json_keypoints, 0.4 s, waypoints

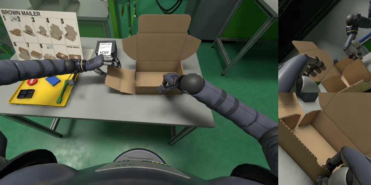R 473 -111 852, 3 1 -100, 95 30 3, 0, tips 17 39 124, 22 51 126, 7 48 124, -11 45 120, -27 49 109. L 542 161 895, 13 -77 -63, -11 62 -78, 73, tips 16 -3 125, 21 -91 125, 4 -91 125, -12 -89 122, -27 -91 109. Camera 116 4 1383, 53 3 -85, 6 -100 0
{"right": {"points": [468.7, -111.9, 971.9, 463.1, -113.7, 851.6, 482.2, -107.8, 852.3], "thumb": [17.5, 39.0, 123.5], "index": [21.7, 51.4, 125.7], "middle": [6.6, 48.5, 123.9], "ring": [-11.4, 44.8, 120.1], "little": [-27.5, 48.6, 109.3]}, "left": {"points": [525.9, 253.0, 970.5, 536.8, 189.4, 859.2, 546.9, 132.2, 931.6], "thumb": [15.8, -3.0, 124.6], "index": [20.9, -90.6, 125.5], "middle": [4.2, -91.2, 124.9], "ring": [-12.2, -88.6, 121.5], "little": [-27.4, -90.7, 108.7]}}

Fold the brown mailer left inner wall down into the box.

{"right": {"points": [469.4, -111.3, 959.1, 461.7, -113.9, 838.9, 481.0, -107.9, 839.3], "thumb": [21.0, 78.1, 99.9], "index": [18.1, 27.5, 113.0], "middle": [4.8, 39.2, 118.8], "ring": [-11.0, 42.2, 118.6]}, "left": {"points": [538.1, 233.6, 1001.1, 549.3, 164.2, 897.8, 556.2, 120.4, 951.5], "thumb": [16.4, -26.7, 123.6], "index": [20.9, -78.7, 125.5], "middle": [4.2, -84.3, 124.9], "ring": [-12.2, -85.1, 121.6], "little": [-27.5, -87.8, 109.7]}}
